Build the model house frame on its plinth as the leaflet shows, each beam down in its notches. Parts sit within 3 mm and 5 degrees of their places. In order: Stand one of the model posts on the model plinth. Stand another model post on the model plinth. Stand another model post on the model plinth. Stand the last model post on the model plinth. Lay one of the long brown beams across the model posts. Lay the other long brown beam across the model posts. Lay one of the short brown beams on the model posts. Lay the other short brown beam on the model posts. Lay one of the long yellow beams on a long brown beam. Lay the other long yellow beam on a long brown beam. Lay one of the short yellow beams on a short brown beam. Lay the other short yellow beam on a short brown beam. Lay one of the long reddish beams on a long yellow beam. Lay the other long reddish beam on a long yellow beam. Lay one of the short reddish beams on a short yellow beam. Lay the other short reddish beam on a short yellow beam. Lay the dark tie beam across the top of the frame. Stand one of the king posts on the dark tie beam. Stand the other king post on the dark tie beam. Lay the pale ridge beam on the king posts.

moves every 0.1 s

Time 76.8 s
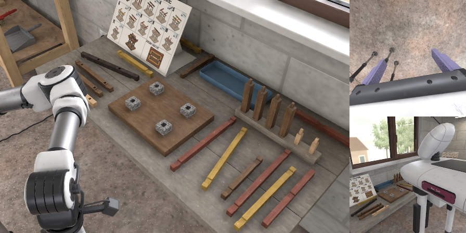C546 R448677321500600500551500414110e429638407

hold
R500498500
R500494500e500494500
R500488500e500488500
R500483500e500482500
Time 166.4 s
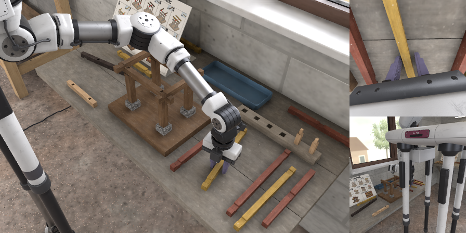C546 R532731413500600499583500444032e473641474

hold
R500500500500500500468
hold
hold
hold
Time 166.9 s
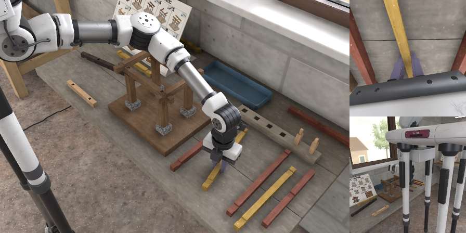C546 R532731413500600499583500444018e473641474

hold
hold
R500496500
R499488500
R499482501
R500479501
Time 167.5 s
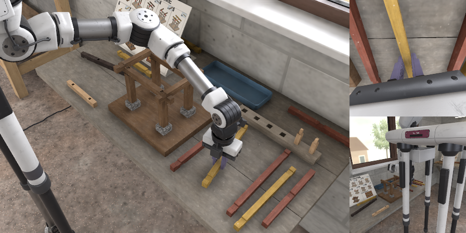C546 R532726413500600499583499444018e473638475

R501483500
R500492500
hold
R500500500
hold
hold
hold
R500500499
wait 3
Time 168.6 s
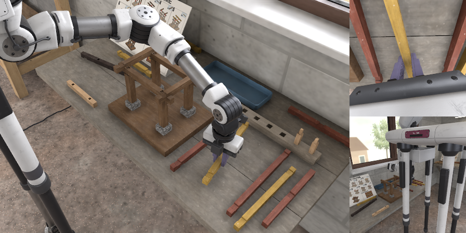C546 R532723413500600499583500444018e473636476

R500486500501498500500
R500470500501495500500e500488504
R500458500500490500500
R499454500500486500500
R499452500500483500500
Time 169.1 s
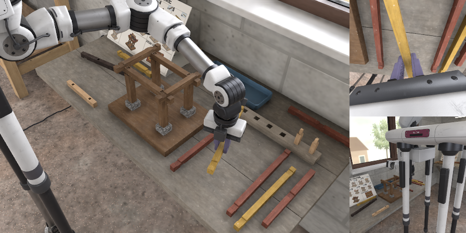C546 R532704413500600500591500459018e473628479

R499451500500482500500
R497452502500482500500
R494453505500483501500
R490455508500483501500
R486457511500482500500
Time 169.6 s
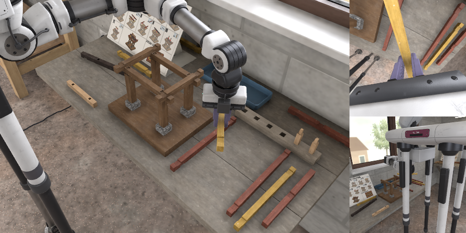C546 R528679415500600500600500492018e470615483

R479461515500482500500
R473466519500483500500
R468474522500483501500
R465482525500483501500
R463492527500482501500
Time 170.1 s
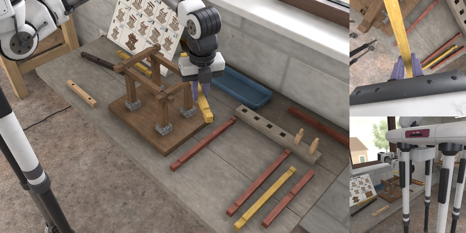C546 R512664427501600500597499525018e459604497

R462499528500482501500
R463504529500483501500
R464506530500483500500
R463508530500482500500
R462509529500483501500
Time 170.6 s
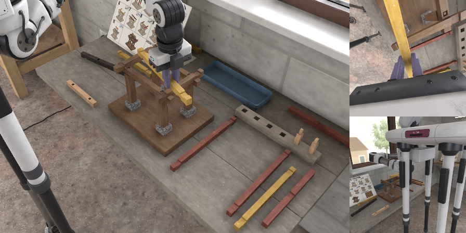C546 R494666441501600500585499553018e439602513

R462511528500485501500
R464514526500487501500
R474517519500491500500
R485518511500495500500
R493512504
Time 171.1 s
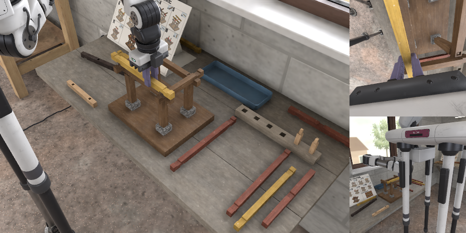C546 R478675453501600500572500569018e421604522

hold
R500500500
hold
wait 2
R500501500
R500502501
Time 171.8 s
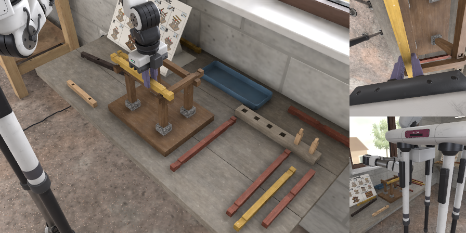C546 R478675453501600500572500569018e420604522

R500504501
R500506501
R499507500
R499507500e501505500
Re501506500
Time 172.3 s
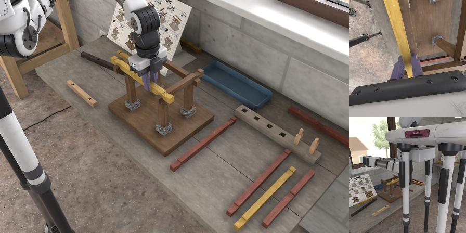C546 R478678453501600500572500569018e420606522

R500501500
hold
hold
R500501500500500501515
hold
hold
